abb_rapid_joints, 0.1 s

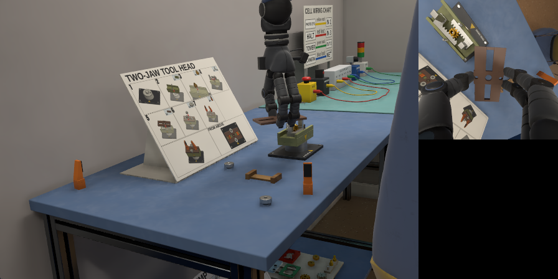R joints 120 34 -119 111 -70 20 1, 719 -166 990, -1 1 -100, -96 28 1, 57, tips 0 -40 176, 15 40 178, -15 40 178. Torso joints 632. Camera -172 577 1233, 83 -50 -25, -53 -85 -7
MoveAbsJ [120.5,33.7,-119.1,111.1,-70.5,19.6,0.6], vmax, fine, tool0;
g_MoveTo 57.2;
Set_thumb [0.0,-39.8,176.4];
Set_index [15.2,39.8,178.3];
Set_middle [-15.2,39.9,178.1];
Set_torso [632.3];

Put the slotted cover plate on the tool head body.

MoveAbsJ [121.7,34.0,-121.3,109.8,-69.9,20.5,-9.7], vmax, fine, tool0;
g_MoveTo 42.2;
Set_thumb [0.0,-30.2,174.3];
Set_index [15.2,31.4,177.1];
Set_middle [-15.2,31.4,176.9];
